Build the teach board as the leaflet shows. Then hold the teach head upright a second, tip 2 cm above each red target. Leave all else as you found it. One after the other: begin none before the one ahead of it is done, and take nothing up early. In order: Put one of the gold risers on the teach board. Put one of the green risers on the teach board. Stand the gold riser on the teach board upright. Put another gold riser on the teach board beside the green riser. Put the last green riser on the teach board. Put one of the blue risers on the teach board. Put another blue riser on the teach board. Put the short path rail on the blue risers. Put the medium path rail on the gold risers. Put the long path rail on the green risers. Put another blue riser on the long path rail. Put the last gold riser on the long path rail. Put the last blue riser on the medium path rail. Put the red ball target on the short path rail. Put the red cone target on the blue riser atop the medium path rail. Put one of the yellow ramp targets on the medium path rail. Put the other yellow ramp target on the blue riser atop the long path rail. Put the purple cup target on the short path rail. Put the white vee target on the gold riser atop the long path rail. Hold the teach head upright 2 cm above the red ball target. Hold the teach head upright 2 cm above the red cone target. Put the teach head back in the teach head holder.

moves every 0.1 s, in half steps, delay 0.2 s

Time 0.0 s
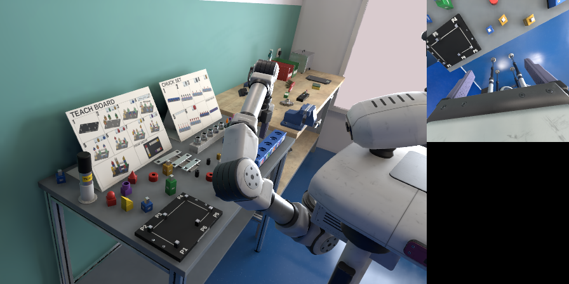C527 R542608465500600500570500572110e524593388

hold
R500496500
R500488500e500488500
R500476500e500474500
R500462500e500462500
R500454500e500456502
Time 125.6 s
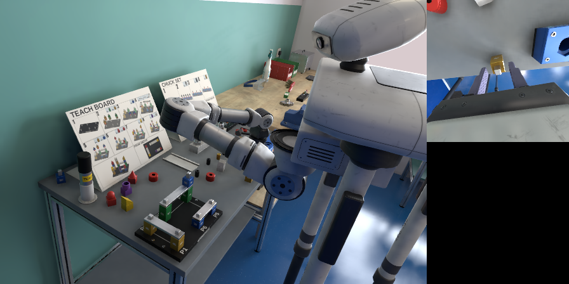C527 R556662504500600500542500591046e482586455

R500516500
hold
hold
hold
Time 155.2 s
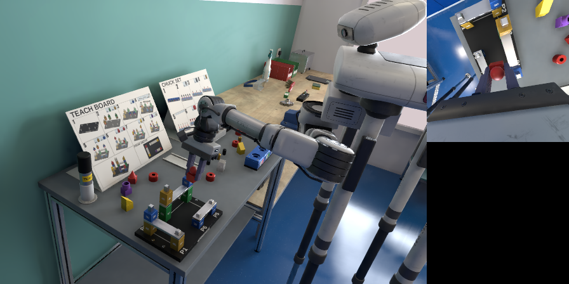C527 R502635444487598483419499558027e579579397

R531578498502494498500
R510552500
R500524500
hold
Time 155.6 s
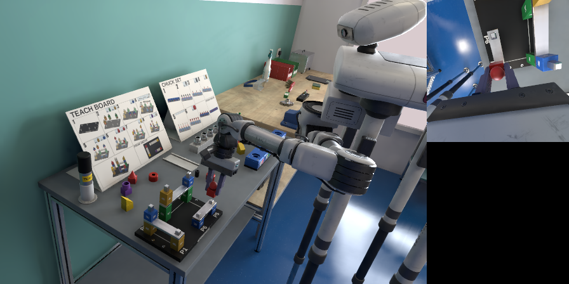C527 R517648444489598482413500550027e589584394

hold
R500500500
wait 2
R502502509
R503506515498500500500
R501508513
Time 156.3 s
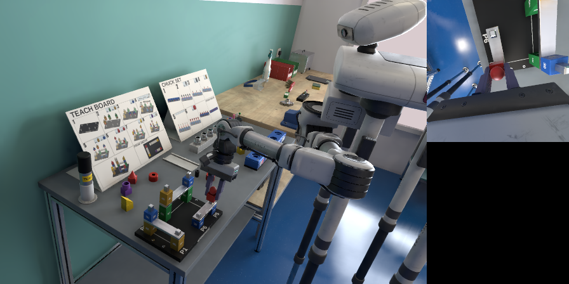C527 R517651444490598483413500550027e589586394

R499510504
R500512500
R500514500
R500514500
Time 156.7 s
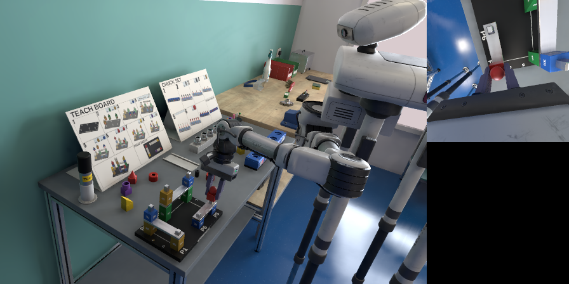C527 R517653446490598482413500550027e587586394

R500516500
R500516500
R500516500
R500510500
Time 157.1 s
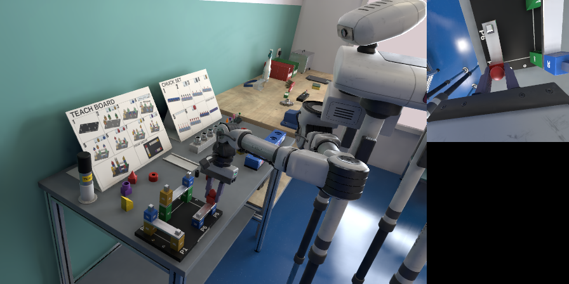C527 R517656446490598482413500550027e587587394

R500508500
hold
hold
R500508500500500500519
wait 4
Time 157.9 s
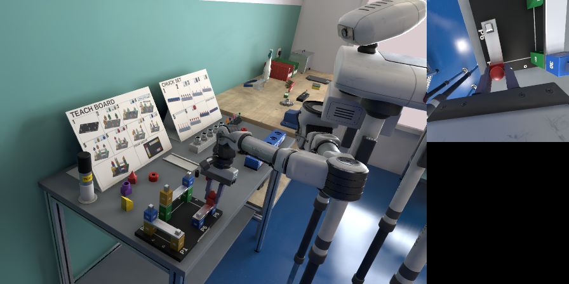C527 R517657446489598482413500550027e586588394

hold
R500478500
R500442500
R500404500
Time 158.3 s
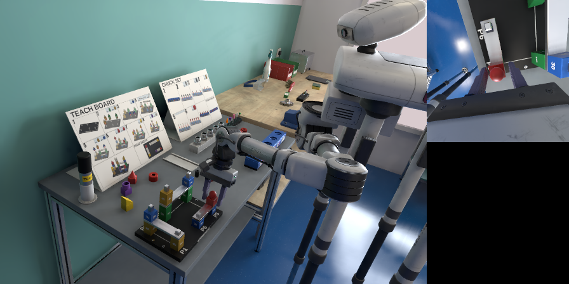C527 R517658446490598482413500550046e586588394

R500378500
R477386511502510498500
R438422530503526495500
R402468547504540491500
